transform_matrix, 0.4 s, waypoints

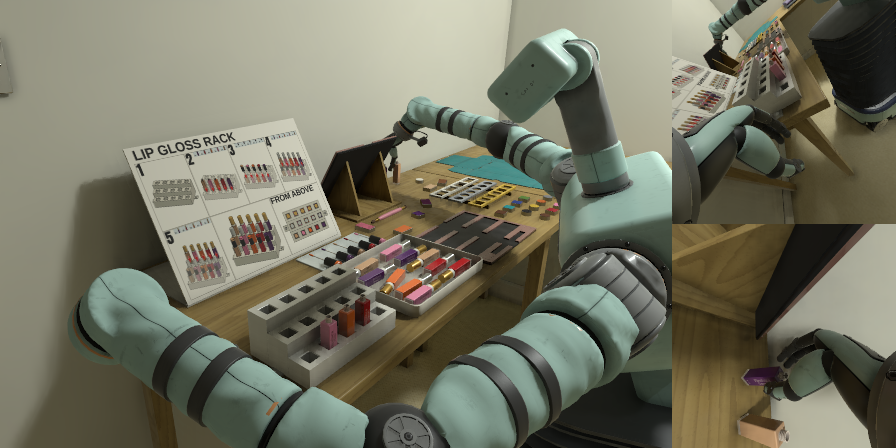R 681 -614 64, 12 -26 -96, 90 43 0, 32, tips 13 17 105, 18 62 105, 3 63 105. L 543 401 36, -14 0 -99, 0 100 0, 35, tips 13 -16 105, 18 -63 106, 3 -63 106. Base. Camera 225 791 466, 37 -85 -37, -92 -40 0
right matrix: -0.415 0.901 0.125 0.681 0.862 0.434 -0.262 -0.614 -0.290 -0.001 -0.957 0.064; gripper: 0.032; thumb: 0.013 0.017 0.105; index: 0.018 0.062 0.105; middle: 0.003 0.063 0.105
left matrix: -0.991 0.001 -0.136 0.543 0.000 1.000 0.003 0.401 0.136 0.003 -0.991 0.036; gripper: 0.035; thumb: 0.013 -0.016 0.105; index: 0.018 -0.063 0.106; middle: 0.003 -0.063 0.106
base: 0.000 0.000 0.000

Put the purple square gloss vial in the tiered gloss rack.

right matrix: -0.416 0.901 0.125 0.681 0.862 0.434 -0.261 -0.614 -0.290 -0.001 -0.957 0.061; gripper: 0.033; middle: 0.004 0.061 0.105
left matrix: -0.991 0.001 -0.136 0.543 0.000 1.000 0.003 0.402 0.136 0.003 -0.991 0.036; thumb: 0.013 -0.015 0.105; index: 0.018 -0.063 0.105; middle: 0.003 -0.064 0.106
